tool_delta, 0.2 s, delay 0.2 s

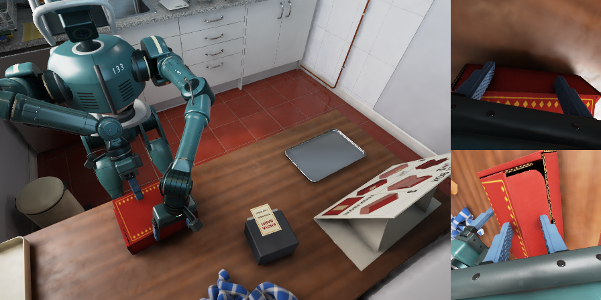R -258 660 414, 26 87 -42, -45 49 75, 43. L -149 727 328, -18 98 -11, -84 -21 -50, 90. Base. Camera 1637, 1 75 66, 100 -1 0

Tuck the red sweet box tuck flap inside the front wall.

R500498503510500500498 L500500501500500500499 B500500500
